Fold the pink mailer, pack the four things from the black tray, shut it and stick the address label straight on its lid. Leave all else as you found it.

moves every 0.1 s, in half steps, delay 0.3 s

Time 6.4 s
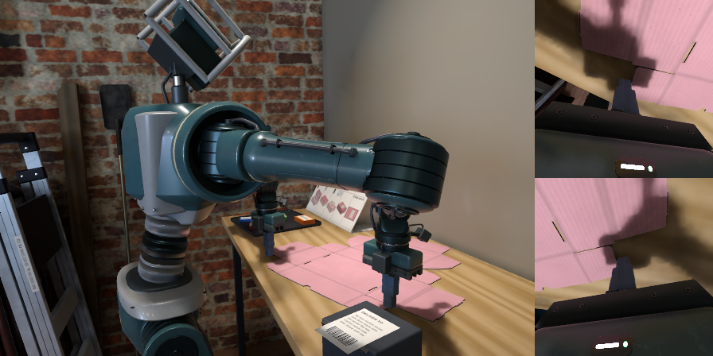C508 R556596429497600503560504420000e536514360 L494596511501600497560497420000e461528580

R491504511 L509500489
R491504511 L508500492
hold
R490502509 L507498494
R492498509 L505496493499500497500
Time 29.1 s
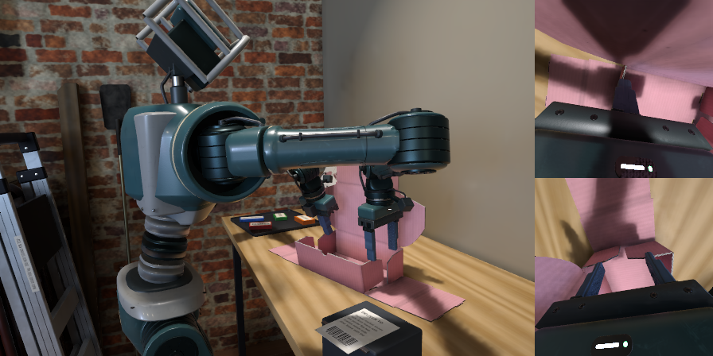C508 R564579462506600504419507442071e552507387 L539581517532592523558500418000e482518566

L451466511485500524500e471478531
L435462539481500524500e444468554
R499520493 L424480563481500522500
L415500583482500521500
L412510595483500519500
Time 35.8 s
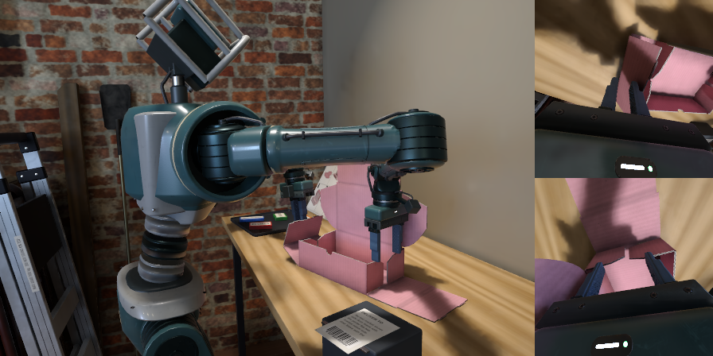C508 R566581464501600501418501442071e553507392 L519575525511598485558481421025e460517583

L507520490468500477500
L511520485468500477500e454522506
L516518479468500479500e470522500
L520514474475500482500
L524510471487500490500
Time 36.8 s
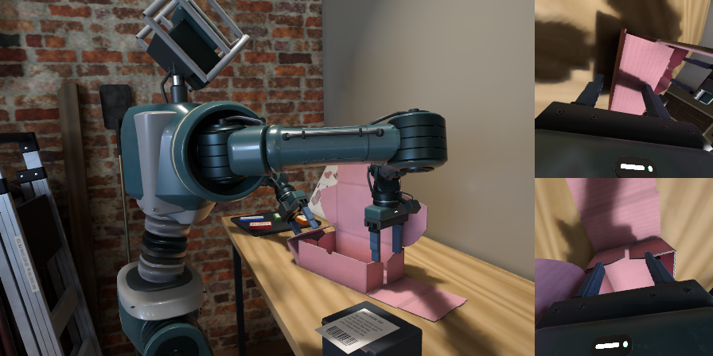C508 R566581464501600502418502442071e553507392 L525582517541573445543432441068e440530586

L516490479520500515500
L524488471525500518500
L527492468526500520500
L526496466526500520500
L526500466527500518500
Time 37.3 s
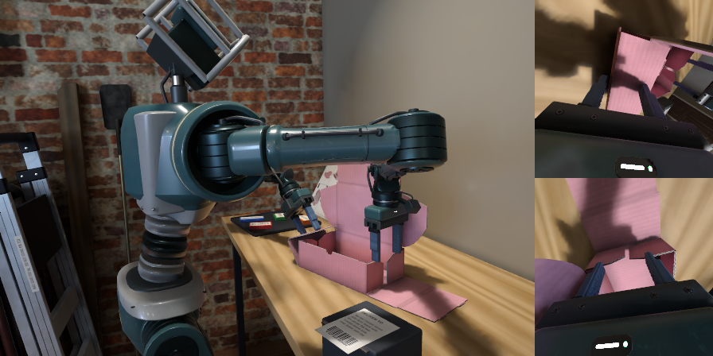C508 R566581464501600501418502442071e553507392 L527580514535581452548441435052e446529585

L518512479530498516500
L509524495536496513500
L509534500536494507500
L511538500539494502500
L513542501538496497500
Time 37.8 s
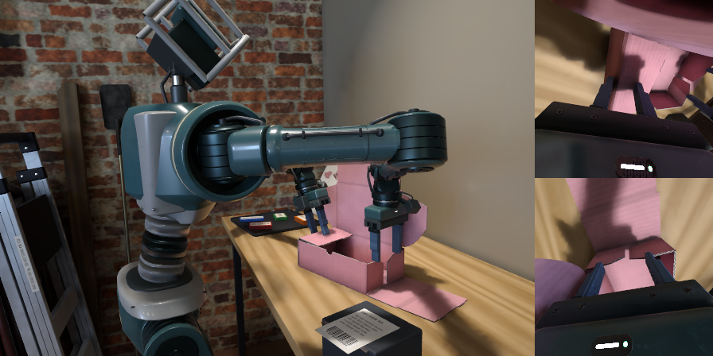C508 R566581464501600501418502442071e553507392 L532580507521595477556469424036e469524576

L513538501535498496500
L511526500521500496500
hold
L505510498
hold
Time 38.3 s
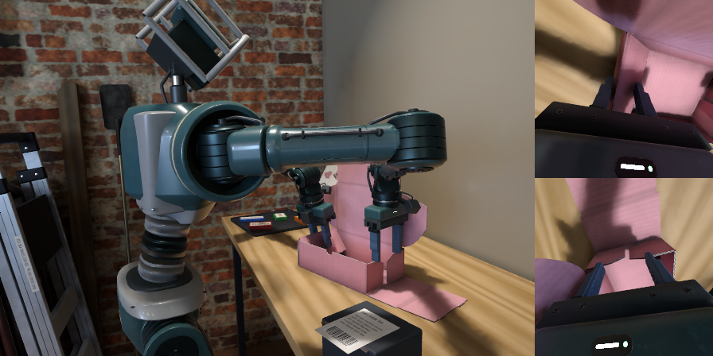C508 R566581464501600501418502442071e553507392 L534587508520597512560497420037e483521565

hold
L504522506508500492500
L504536515517500486500
L502542521519500482500
L502536521515500480500
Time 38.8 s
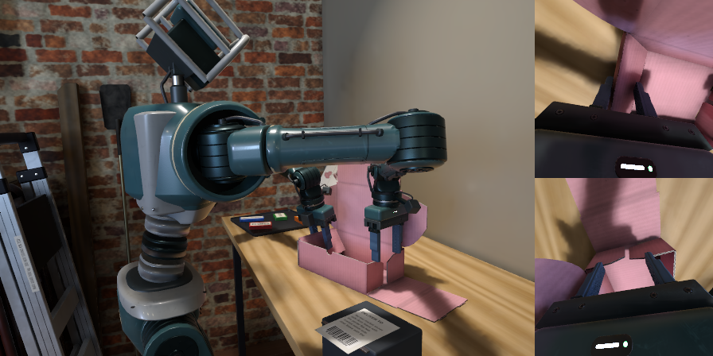C508 R566581464501600501418502442071e553507392 L534588508522597514560498420036e484521564

L500524515510500487500
L498514510
L496514509
hold
L496516509502500501464
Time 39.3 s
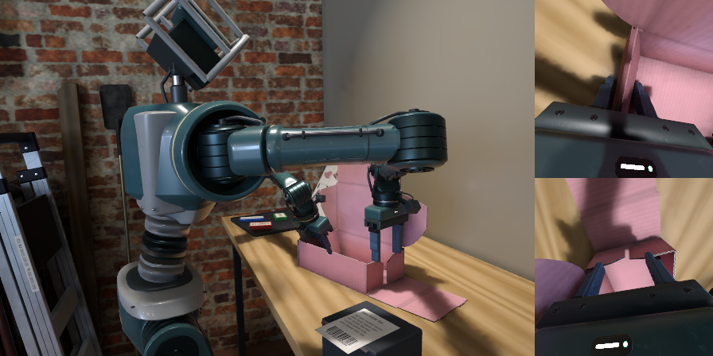C508 R566581464501600502418502442071e553507392 L535595511535590526560500420036e485524562

L496524509
L495530511
L495530511
L499530508
hold
hold
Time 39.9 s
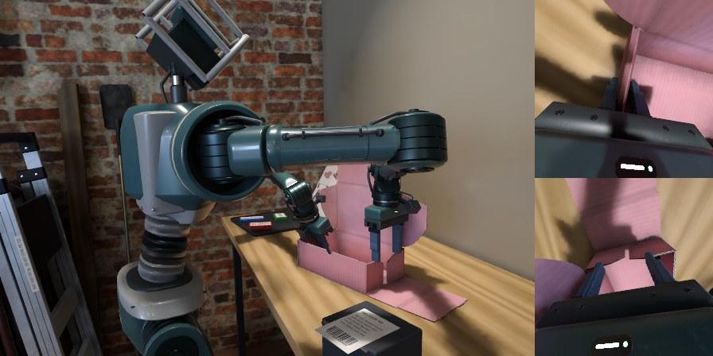C508 R566581464501600502418502442071e553507392 L534595511534590526560501420018e485524562

hold
hold
hold
hold
hold
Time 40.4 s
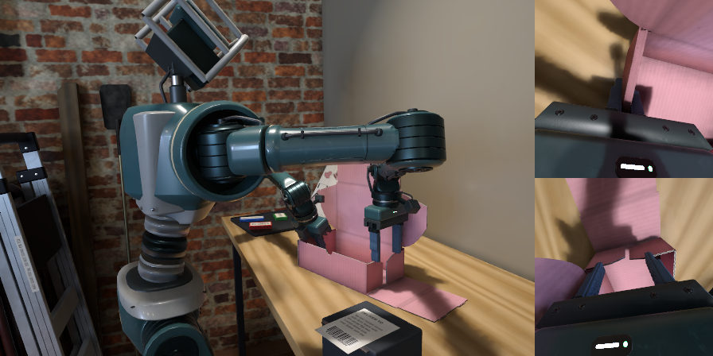C508 R566581464501600502418502442071e553507392 L534595512534590526560500420008e484524563

hold
L504540500501500498509
L504548500
L504552502501500498509
L504550502501502498509
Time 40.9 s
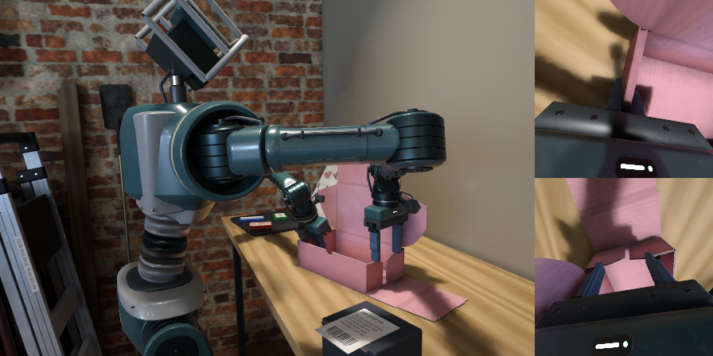C508 R566581464501600502418502442071e553507392 L534595512534590526560501420008e484524563

L503548503503500497509
L503546503502500495509
L505546504504500495509
L505546504504500495509
L505546504504500495509
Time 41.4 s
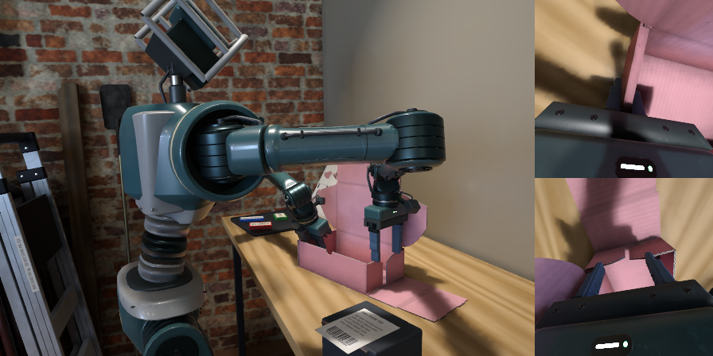C508 R566581464501600501418502442071e553507392 L534597512533591525560500420011e484525563

L505546504504500495509
hold
L505546504506500496509
hold
hold
hold
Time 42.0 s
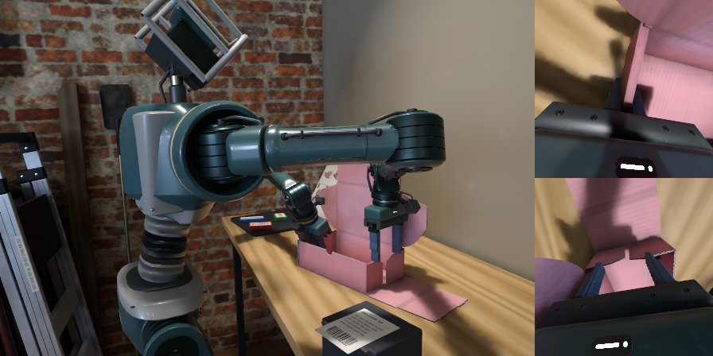C508 R566581464501600501418502442071e553507392 L534597512533591524560500420011e484525563

hold
hold
hold
hold
hold
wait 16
